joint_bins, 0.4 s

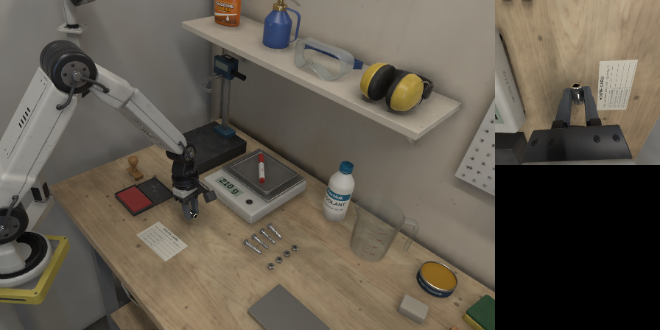R joints -40 30 115 -19 34 92, 448 235 70, 15 -12 -98, -60 -80 1, 18. Camera 558 -526 820, 3 80 -60, 100 2 8

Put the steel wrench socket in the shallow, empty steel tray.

120 156 59 144 160 76 2
